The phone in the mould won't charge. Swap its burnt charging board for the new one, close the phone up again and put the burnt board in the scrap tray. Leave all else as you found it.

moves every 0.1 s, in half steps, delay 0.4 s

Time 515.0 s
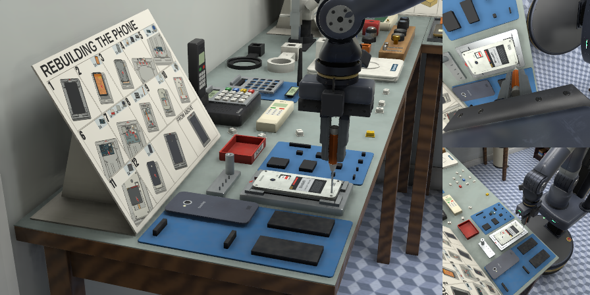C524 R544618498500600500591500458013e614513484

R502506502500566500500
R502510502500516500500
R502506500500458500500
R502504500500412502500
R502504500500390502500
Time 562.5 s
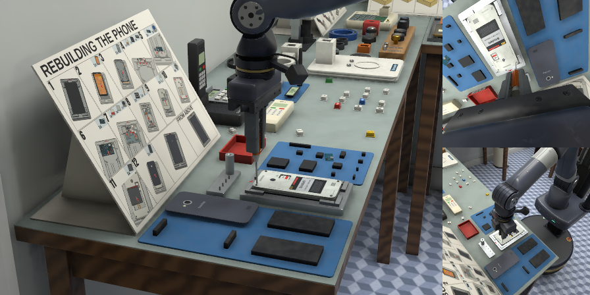C524 R514618510500600500450500413013e589525491

R504500501500612500500
R504500499500612500500
R504498499500612500500
R504498499500612500500
R504498499500612500500
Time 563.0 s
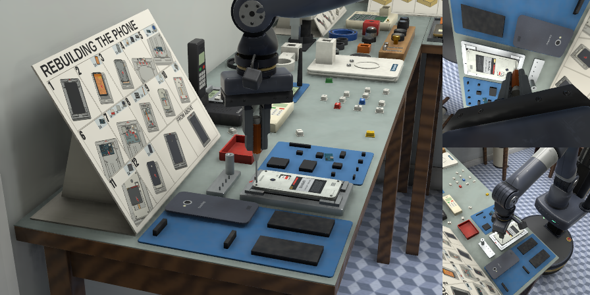C524 R514618510500600500400500495013e589525491

R504498499500610500500
R504498497500612500500
R502500498500612500500
R502500498500610500500
R502498498500610500500
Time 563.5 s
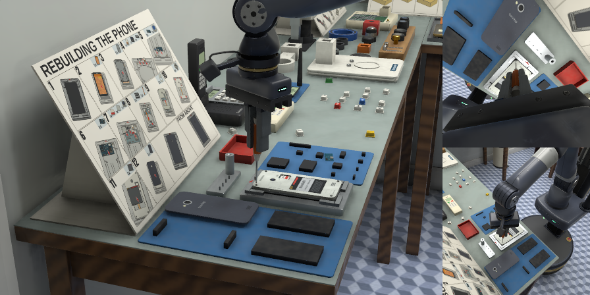C524 R515618510500600500446500584013e590524491

R502498498500610502500
R500498500500612502500
R498498500500612500500
R498498500498610500500
R500498498500612500500
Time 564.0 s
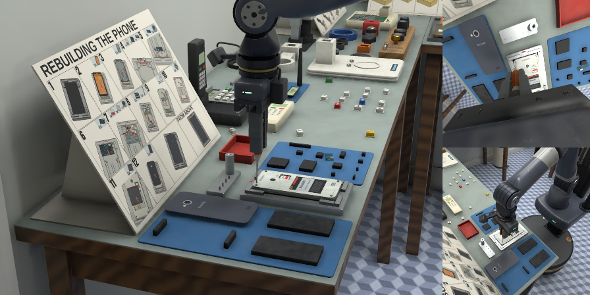C524 R515618509500600500546500589013e590524491

R502498500500612500500
R500500500500612500500
R500500502500610500500
R498498502500610500500
R500498502500610502500
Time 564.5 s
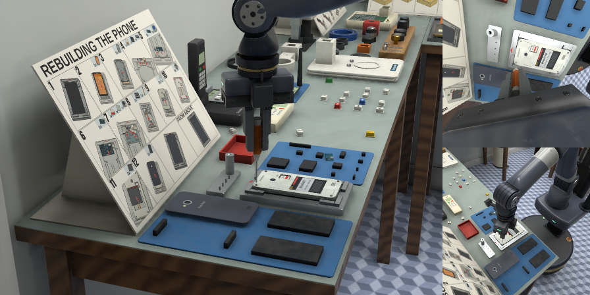C524 R514618509500600500600500504013e589524491

R500500502500610502500
R500498502500612500500
R500500502500604500500
R500504502500566500500
R502508502500516500500
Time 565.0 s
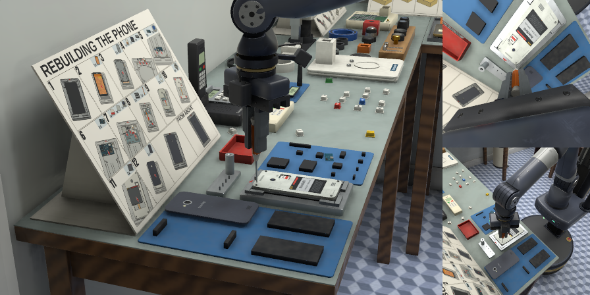C524 R514618509500600500554500416013e589525491

R502506500500458500500
R502504498500412500500
R504504497500390500500
R504504497500386500500
R504504499500386500500
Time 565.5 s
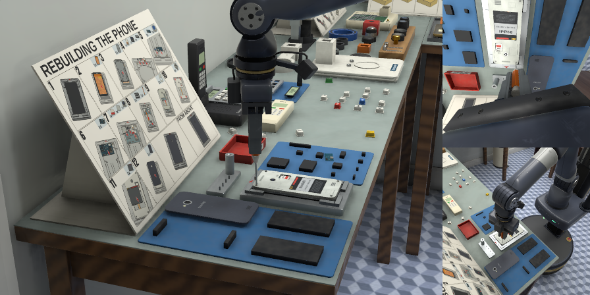C524 R514619510500600500503500400013e589525491

R504504499500388500500
R504504501500388500500
R504504501502386500500
R504504501502386500500
R504504501502386500500
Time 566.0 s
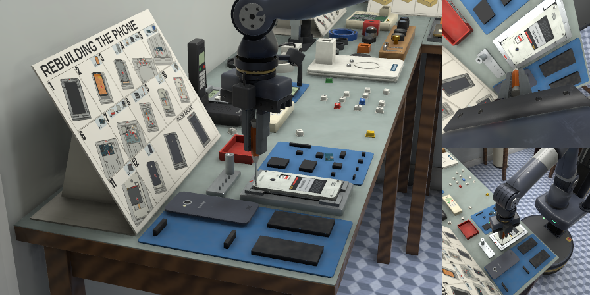C524 R514619509500600500585500448013e589525491

R505504503500386500500
R505504503500386500500
R503504504502386500500
R503504504502388500500
R503504504502386500500
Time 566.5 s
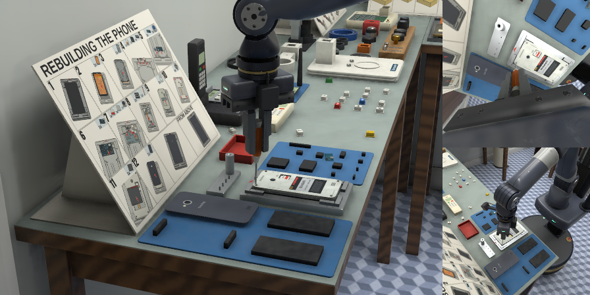C524 R515619509499600500588501548013e589524491

R503504504502386500500
R501504504502386500500
R501504504502386500500
R500504502500386500500
R500504502500388500500
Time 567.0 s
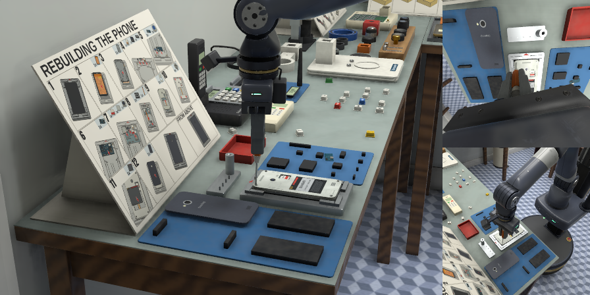C524 R515619510499600500502500600013e590524491

R500506502500386500500
R498506502500386500500
R498506502500388500500
R500506500500386502500
R500506500500386502500
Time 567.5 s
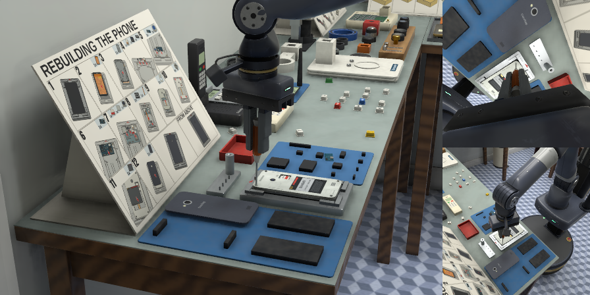C524 R515619510500600500415500552013e589525491

R500506500500388502500
R500506500500388500500
R500506498500394500500
R500506500500432500500
R502506500500474500500
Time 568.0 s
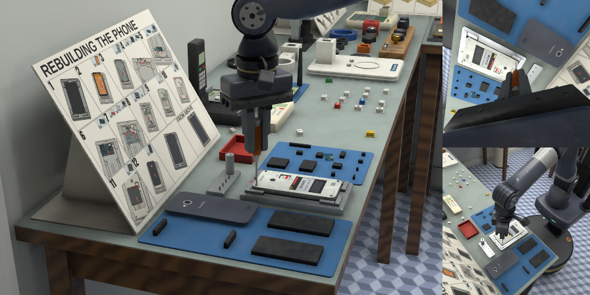C524 R514619510500600500412500452013e589525491

hold
hold
R502500500
R502494500500506500500
R502494502500544500500
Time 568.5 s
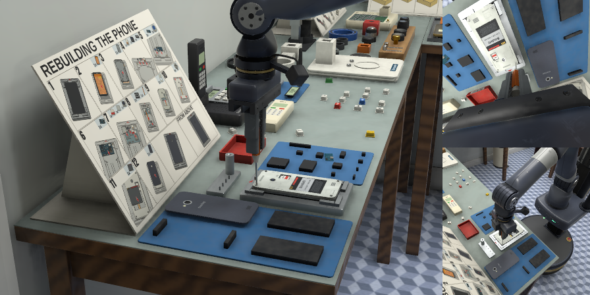C524 R514619510500600500455500411013e589525491

R502496502500588500500
R502498502500606500500
R502498502500610500500
R504498501500612500500
R504498501500610500500
R504500501500610500500
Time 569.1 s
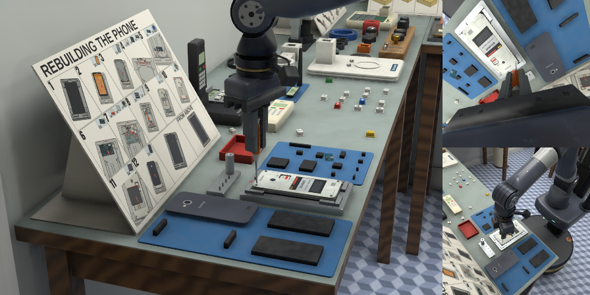C524 R514618510500600500428500430013e589525491

R504500499500612500500
R504498499500612500500
R504498499500610500500
R502500500500610500500
R502500498500612500500
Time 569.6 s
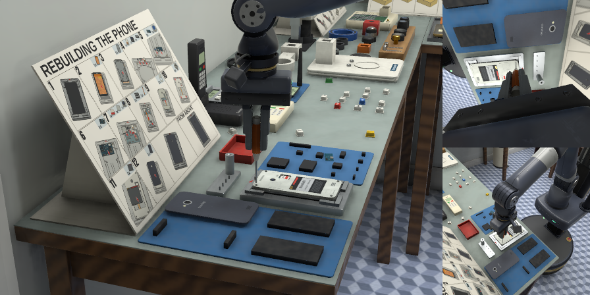C524 R515618510500600500404500526013e589525491

R502500498500612500500
R502500498500604500500
R502504500500564502500
R502508502500514502500
R502506502500458500500
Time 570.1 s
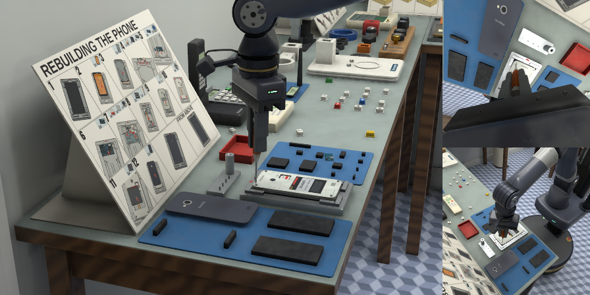C524 R515618510500600500475500597013e589524491

R502506502500412498500
R502506502500390500500
R502504502500386500500
R500504502500388500500
R500504502500386498500
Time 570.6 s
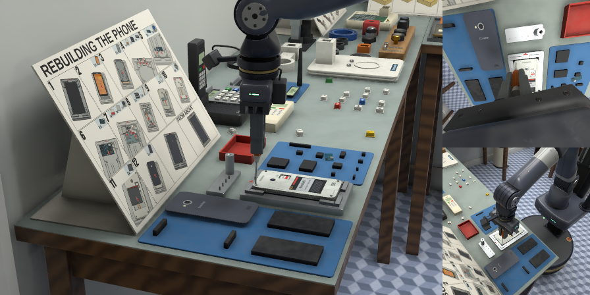C524 R515619510499600500511500599013e589524491

R500504500500388500500
R500504500500386500500
R502504500500386500500
R502504500500386500500
R502504500500388500500
